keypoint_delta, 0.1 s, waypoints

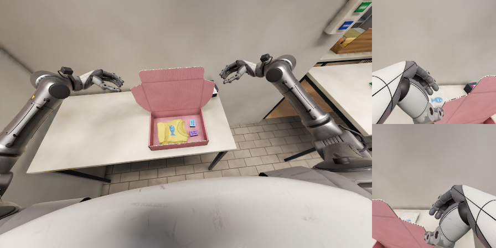R 195 420 525, -77 63 -10, -11 3 99, 35, tips 14 25 134, 25 76 135, 7 77 135, -11 77 131. L -324 420 467, 78 63 6, 11 -4 -99, 36, tips 14 -25 134, 25 -77 135, 7 -77 135, -11 -77 131. Base. Camera 723, 0 86 51, 100 0 0

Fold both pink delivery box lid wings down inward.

R469514500502502504502502496t500500500i500499500m500500500r500500500 L528518503504495509504493499t500500500i500500500m500500500r500500500 B499499500
